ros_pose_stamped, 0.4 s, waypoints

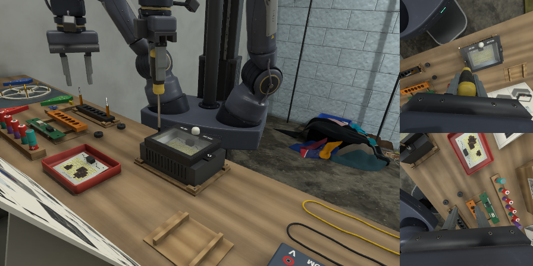R 425 -228 971, 0 0 -100, 72 -69 0, 39. L 434 4 1019, 0 0 -100, 68 73 0, 29. Base. Camera 978 285 1163, -86 -27 -43, -32 94 5
right_pose: {position: {x: 0.4254, y: -0.2278, z: 0.9710}, orientation: {x: -0.919, y: -0.393, z: 0.002, w: 0.001}}
right_gripper: {position: 0.0392}
left_pose: {position: {x: 0.4341, y: 0.0044, z: 1.0191}, orientation: {x: -0.367, y: -0.930, z: -0.002, w: 0.001}}
left_gripper: {position: 0.0293}
base: {forward: 0.0000, left: 0.0000, turn_left: 0.000}

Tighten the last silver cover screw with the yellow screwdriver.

right_pose: {position: {x: 0.4253, y: -0.2270, z: 0.9712}, orientation: {x: -0.919, y: -0.393, z: 0.002, w: 0.000}}
left_pose: {position: {x: 0.4334, y: 0.0025, z: 1.0126}, orientation: {x: -0.636, y: -0.772, z: -0.003, w: 0.002}}
left_gripper: {position: 0.0001}
